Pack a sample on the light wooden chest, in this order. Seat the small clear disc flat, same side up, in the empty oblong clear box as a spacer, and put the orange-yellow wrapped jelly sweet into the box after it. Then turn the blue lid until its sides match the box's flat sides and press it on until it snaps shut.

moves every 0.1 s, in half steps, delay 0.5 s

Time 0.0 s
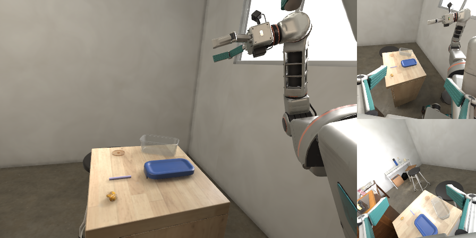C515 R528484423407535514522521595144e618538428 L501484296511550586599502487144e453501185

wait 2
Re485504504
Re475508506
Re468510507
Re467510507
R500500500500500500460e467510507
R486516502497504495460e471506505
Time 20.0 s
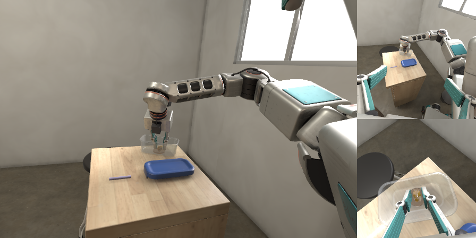C515 R488580444506587549599500488030e566507423 L501484296511550586599502487144e453501185

R500438498500498500540
R501422492502486502540
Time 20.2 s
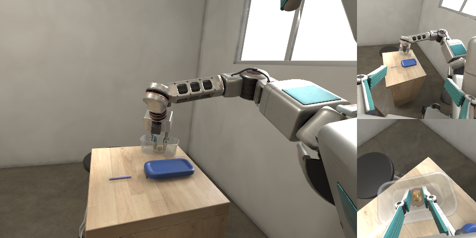C515 R488580444506587550599500488030e566507423 L501484296511550586599502487144e453501185

R506432485503474505540
R510454477505462505540
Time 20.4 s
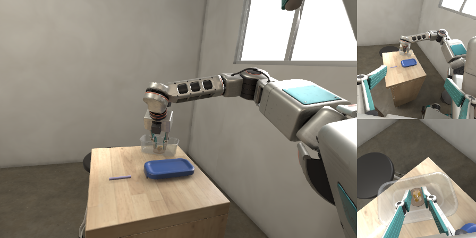C515 R488580444506587550599500488030e566507423 L501484296511550586599502487144e453501185

R511470471505456507540e568512519
R512480465505452507540e570522521
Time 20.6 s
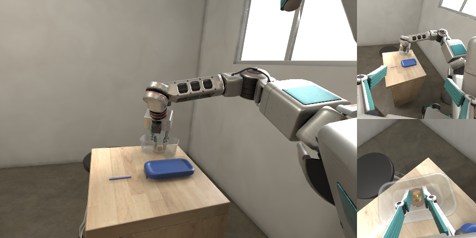C515 R488577444505587550599500489030e567505423 L501484297511550586599502487144e453501186

R514484464507450507540e575530522
R514488464507450507529e576534520
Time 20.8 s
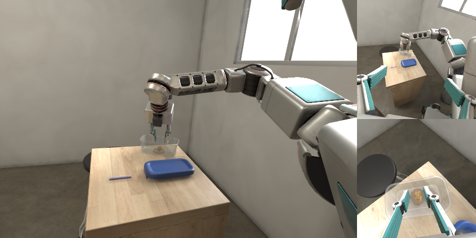C515 R489570443502586550600501494064e570502423 L502484296511550586599502487144e453501185

R514490462505450507500e576544518
R514490462505450509500e576546516
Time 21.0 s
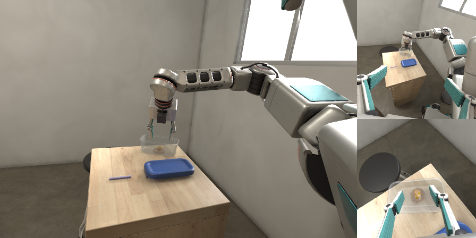C515 R489568441494586551600503506073e575502424 L501484296511550586599502487144e453501185

R514490462505450509500e577546512
R514492462507450509500
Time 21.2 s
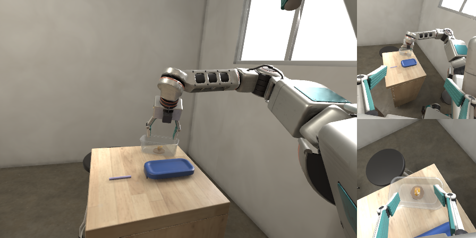C515 R490566438485584551598505520113e581505426 L502484296511550586599502487144e453501185

R514494462507450507500
R515494460505450507500
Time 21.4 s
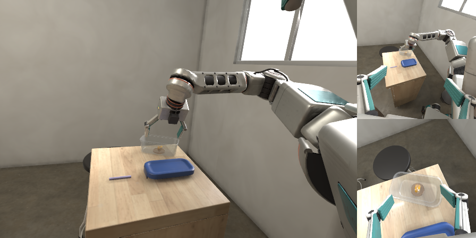C515 R491565435476583550594506534122e587508428 L501484296511550586599502487144e453501185

R517496460505450507500
R515496460505450509500
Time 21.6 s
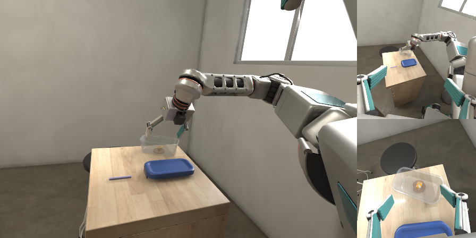C515 R493564432467582548588508547122e594512429 L502484296511550586599502487144e453501185

R515500460505450509500
R515500460505450509500
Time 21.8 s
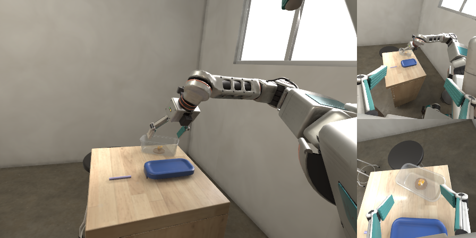C515 R494564429459580544580509559122e599515430 L501484296511550586599502487144e453501185

R517502460505448509500
R517502460507448509500
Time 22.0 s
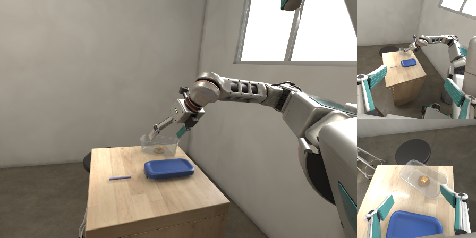C515 R495563426452579539571509570122e605518430 L501484296511550586599502487144e453501185

R517506460507448509500
R515508460505450509500
